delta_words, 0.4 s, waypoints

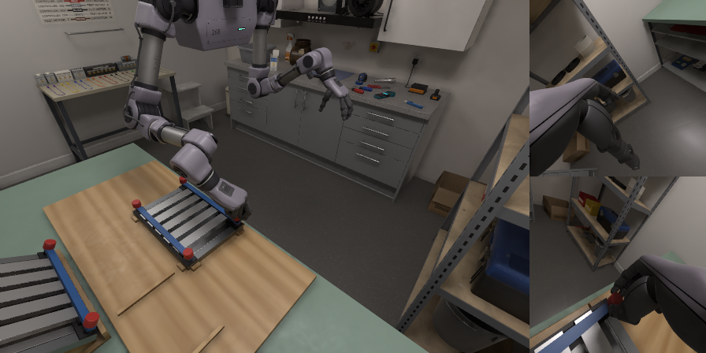R -75 556 558, 5 100 8, 98 -3 -21, 18, tips 14 28 124, 22 60 126, 5 63 125, -12 43 56, -28 40 51. L 295 421 1024, 0 100 0, -75 0 66, 96, tips 15 12 123, 26 -105 124, 5 -106 125, -16 -106 122, -40 -102 103. Base. Camera 634, 1 60 80, 100 -2 0

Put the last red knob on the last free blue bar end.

R down 3 close 15t503509498i499492497m500498499r500499500l500500500 L right 0t500500500
